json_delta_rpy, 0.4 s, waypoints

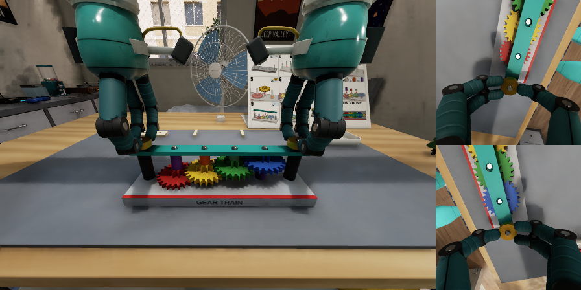R 379 -115 79, 0 0 -100, 98 -20 0, 20, tips 0 -21 130, 12 17 131, -12 15 131. L 381 111 79, 0 0 -100, -98 -19 0, 19, tips 0 21 129, 12 -15 132, -12 -14 132. Base. Head 0 26. Camera 191 0 170, 90 0 -44, 0 -100 0

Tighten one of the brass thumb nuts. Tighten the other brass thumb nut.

{"right": {"position": {"x": 0.3, "y": 0.4, "z": -0.1}, "rotation": {"roll": 0.0, "pitch": 0.0, "yaw": -0.7}, "grip": 0.19, "thumb": {"thumb_x": 0.0, "thumb_y": -3.4, "thumb_z": -0.1}, "index": {"index_x": 0.0, "index_y": 2.9, "index_z": 0.1}, "middle": {"middle_x": 0.0, "middle_y": 2.9, "middle_z": 0.1}}, "left": {"position": {"x": -1.2, "y": -0.8, "z": 0.8}, "rotation": {"roll": -0.1, "pitch": 0.1, "yaw": -0.4}, "grip": 0.19, "thumb": {"thumb_x": 0.0, "thumb_y": 3.2, "thumb_z": 0.3}, "index": {"index_x": 0.0, "index_y": -3.3, "index_z": 0.3}, "middle": {"middle_x": 0.0, "middle_y": -3.2, "middle_z": 0.3}}, "head": {"pan": 0.1, "tilt": -0.1}}
